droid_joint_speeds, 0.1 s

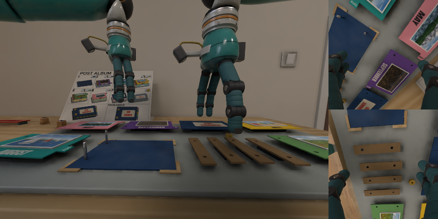R joints 124 62 -77 119 106 -88 85, 418 -94 84, 0 0 -100, 100 -2 0, 122, tips 0 -70 145, 12 69 147, -12 69 147. L joints 116 58 -63 97 100 -103 -83, 510 129 122, -1 2 -100, 86 51 0, 126, tips 0 72 145, 12 -70 147, -12 -70 147. Torso joints 381. Base. Head 1 6. Camera 187 2 118, 99 2 -10, 2 -100 0

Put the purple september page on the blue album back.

[0.00, 0.00, 0.00, 0.00, 0.00, 0.00, 0.00, 0.03, 0.000, 0.000, 0.000, 0.000, 0.000, 0.000, 0.000, 0.000, 0.000, -0.03, -0.14, 0.03, -0.04, -0.08, -0.01, -0.69, 0.00, 0.000, 0.000, 0.000, 0.000, 0.000, 0.000, 0.000, 0.000, 0.000, 0.000, 0.000, 0.000, 0.00, 0.00, 0.00]
